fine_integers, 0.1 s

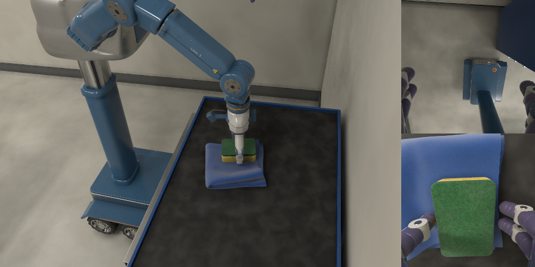R 606 -408 44, 0 0 -100, -23 97 0, 78, tips 0 -49 146, 12 47 147, -12 46 147. L 547 225 246, 0 0 -100, 0 -100 0, 126, tips 0 75 145, 12 -74 147, -12 -74 147. Camera 756 -1120 766, -25 70 -67, 96 27 -8
60564,-40822,4443,-3684,31188,36,7812,0,-4867,14554,1152,4673,14671,-1152,4637,14652,54663,22501,24616,-31416,2,45,12610,0,7515,14544,1151,-7409,14653,-1152,-7409,14653

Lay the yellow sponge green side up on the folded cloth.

60578,-40822,4430,-3665,31193,14,8235,0,-5033,14497,1152,4887,14615,-1151,4997,14611,54671,22502,24618,-31416,2,23,12610,0,7515,14544,1152,-7409,14653,-1151,-7409,14653
